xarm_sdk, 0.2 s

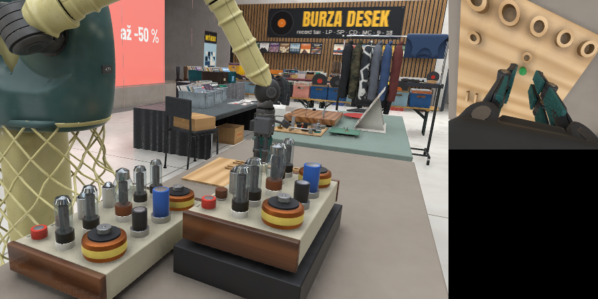R 766 58 79, 0 0 -100, -9 -100 1, 33. Base. Camera 941 -1129 409, -25 94 -25, 96 27 4
arm.set_servo_cartesian([765.6, 58.1, 78.9, 179.7, 0.3, -5.1])
arm.set_gripper_position(253)
base.move(0.0, 0.0, 0.0)

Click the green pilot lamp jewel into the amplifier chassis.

arm.set_servo_cartesian([766.4, 59.0, 70.5, 179.9, 0.0, -5.1])
base.move(0.1, 0.2, 0.0)
